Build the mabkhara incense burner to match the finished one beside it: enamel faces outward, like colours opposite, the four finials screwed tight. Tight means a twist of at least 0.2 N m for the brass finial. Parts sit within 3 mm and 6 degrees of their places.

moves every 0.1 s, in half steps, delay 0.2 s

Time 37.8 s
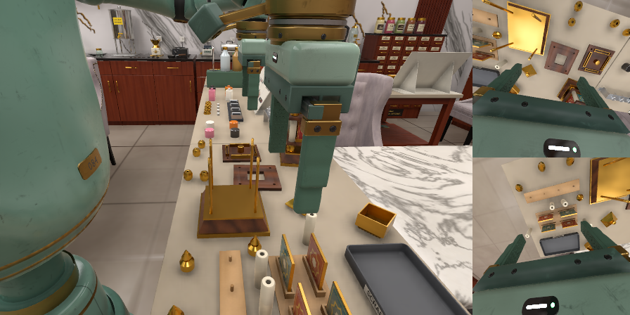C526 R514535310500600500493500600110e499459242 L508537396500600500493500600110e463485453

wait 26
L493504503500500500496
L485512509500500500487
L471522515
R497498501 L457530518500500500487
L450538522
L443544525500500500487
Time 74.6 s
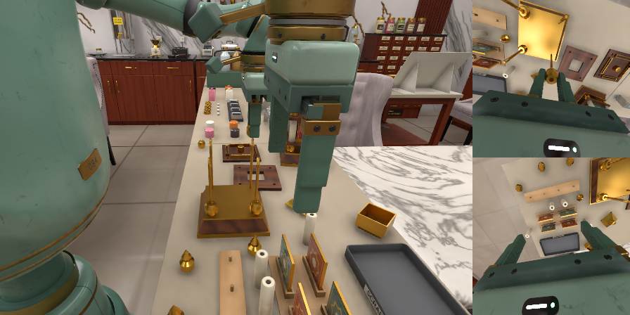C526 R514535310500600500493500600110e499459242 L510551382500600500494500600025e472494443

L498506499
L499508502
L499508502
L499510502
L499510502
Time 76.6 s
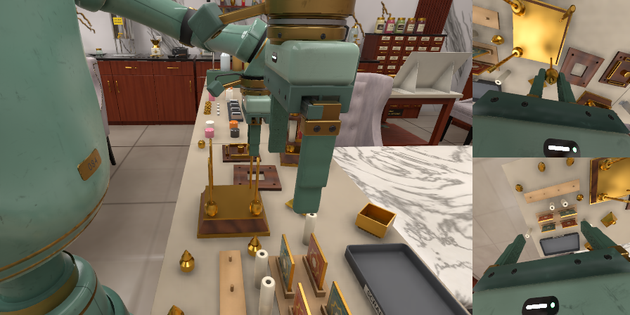C526 R514535310500600500493500600110e499459242 L511563382500600500494500600025e470501442

L501510503
L501510503
L501510503
L499510502
L499510502
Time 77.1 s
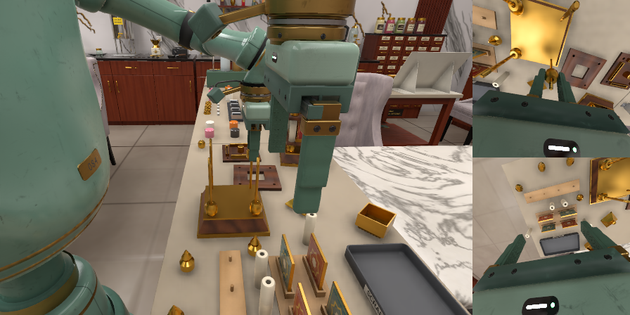C526 R514535310500600500493500600110e499459243 L511566382500600499494501600025e470502442

L499510502
L498510503
L499512504
L499512504
L498512503
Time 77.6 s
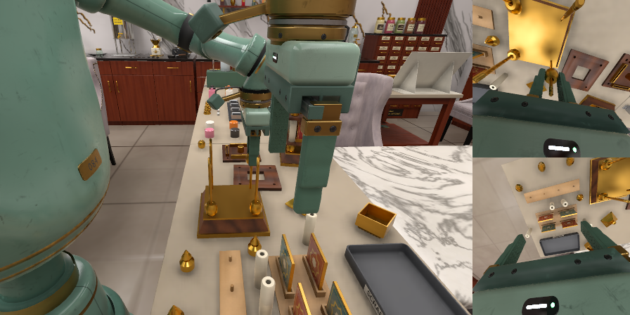C526 R514535310500600500493500600110e499459242 L511569382500600499494501600025e469504441

L499512504
L501512503
L501510503
L499510502
L501510503
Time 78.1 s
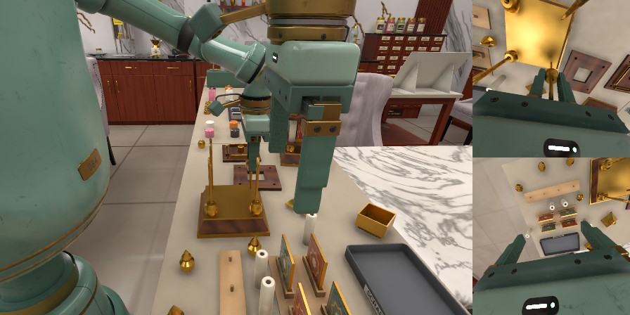C526 R514535310500600500493500600110e499459242 L511572382500600499493501600025e469505441

L501508503
hold
hold
L499500502500500500515
hold
hold
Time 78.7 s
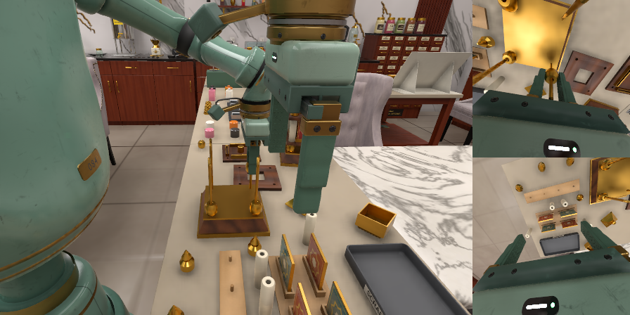C526 R514535310500600500493500600110e499459243 L511574382500600499494501600025e469506440

L500500500
hold
hold
hold
L499488502
L497476501500500500505
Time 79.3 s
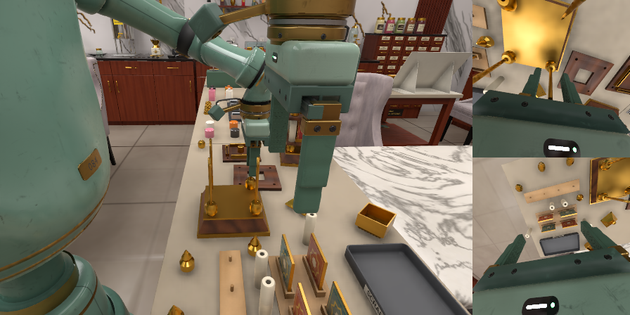C526 R514535310500600500493500600110e499459243 L511574383500600499494501600040e469506440

L498458499
L498440499
L498426499
L497420501
L494430513502500501500
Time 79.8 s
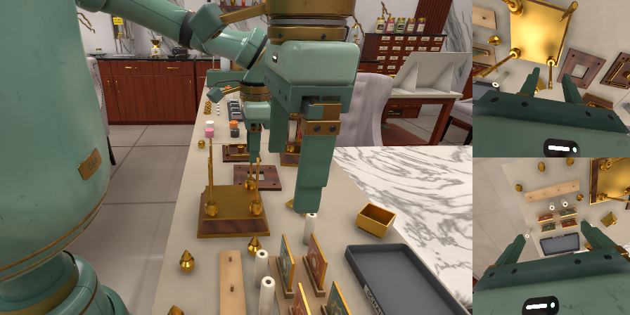C526 R514535310500600500493500600110e499459242 L510560383500600499494501600045e470499443

L487448530
L477472554
L466494574
L464506581
L462508580
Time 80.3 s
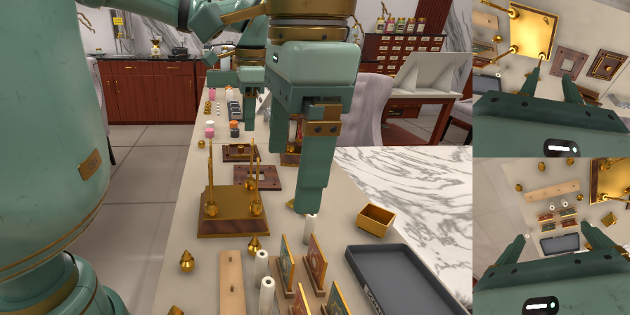C526 R514535310500600500493500600110e499459242 L506549394500600500494500600045e463491452

L461512577
L462520576
L463528574
L466534571
L463536567
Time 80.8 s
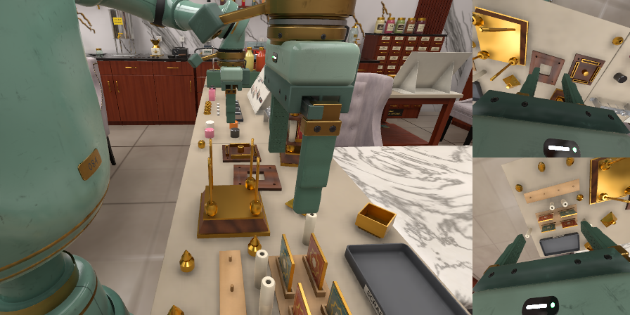C526 R514535310500600500493500600110e499459242 L495554415500600500494500600045e442488463

L462534566
L463534567
L467536569
L466538571
L463540571
